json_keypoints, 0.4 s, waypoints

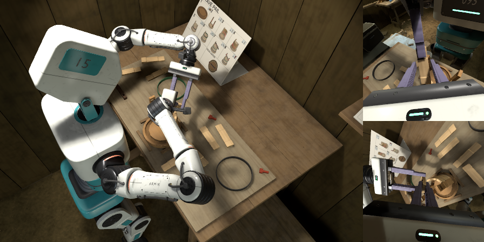R 386 -48 271, 47 42 -77, -61 -48 -63, 11. L 409 -28 246, -61 -48 -63, -64 77 3, 48. Base. Camera 2 -705 1299, 30 47 -83, 84 -54 0
{"right": {"points": [329.9, -99.2, 363.5, 395.8, -41.1, 280.3, 377.2, -55.8, 261.0]}, "left": {"points": [482.4, 29.5, 321.5, 387.4, -1.7, 246.9, 431.0, -54.2, 244.6]}, "base": [0.0, 0.0, 0.000]}

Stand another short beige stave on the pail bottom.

{"right": {"points": [330.1, -98.9, 363.4, 392.9, -43.3, 277.0, 380.7, -52.9, 264.3]}, "left": {"points": [497.3, 52.0, 337.5, 406.9, 22.9, 256.6, 449.7, -30.3, 256.7]}}
